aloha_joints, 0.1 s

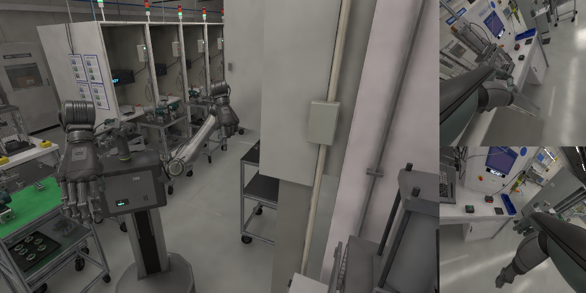R joints 124 10 30 14 -113 24, 709 11 1542, 0 0 -100, 100 0 0, 114, tips 18 -13 147, 25 124 148, 5 125 149, -15 125 145, -33 123 122. L joints 40 136 99 133 -86 17, 348 479 1495, 0 0 -100, -100 0 0, 0, tips 38 -93 112, 34 -131 144, 6 -48 76, -12 -45 70, -26 -44 65. Torso joints 718. Camera 1321 197 1949, -87 23 -43, 28 96 -4
[0.704, 2.378, 1.723, 2.315, -1.502, 0.304, 0.00, 0.038, -0.093, 0.112, 0.034, -0.131, 0.144, 0.006, -0.048, 0.076, -0.012, -0.045, 0.070, -0.026, -0.044, 0.065, 2.167, 0.176, 0.524, 0.248, -1.980, 0.413, 1.00, 0.018, -0.013, 0.147, 0.025, 0.124, 0.148, 0.005, 0.125, 0.149, -0.015, 0.125, 0.145, -0.033, 0.123, 0.122, 0.718]

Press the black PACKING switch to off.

[0.711, 2.370, 1.731, 2.307, -1.504, 0.312, 0.00, 0.038, -0.093, 0.112, 0.035, -0.131, 0.144, 0.006, -0.048, 0.076, -0.012, -0.045, 0.070, -0.026, -0.044, 0.065, 2.154, 0.174, 0.549, 0.247, -1.993, 0.417, 1.00, 0.018, -0.013, 0.147, 0.025, 0.124, 0.148, 0.005, 0.125, 0.149, -0.015, 0.125, 0.145, -0.033, 0.123, 0.122, 0.694]
